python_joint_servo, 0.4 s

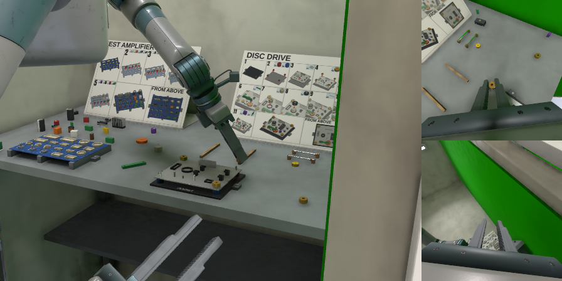R joints -39 37 -36 99 23 74 -148, 221 -215 169, 81 36 46, 59 -43 -69, 30. L joints 61 62 -110 120 16 -54 -91, 509 335 64, 50 -2 -87, -4 -100 0, 18. Torso joints 929. Base. Camera 23 -802 512, 32 89 -31, 94 -33 1
right.servo_j([-0.687, 0.643, -0.631, 1.728, 0.408, 1.294, -2.590])
right.gripper.move(0.030)
left.servo_j([1.066, 1.075, -1.923, 2.096, 0.274, -0.951, -1.593])
left.gripper.move(0.018)
torso.move(0.929)
base.move(0.000, 0.000, 0.000)

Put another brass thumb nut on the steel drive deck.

left.servo_j([1.046, 1.084, -1.925, 2.103, 0.246, -0.950, -1.580])
left.gripper.move(0.000)
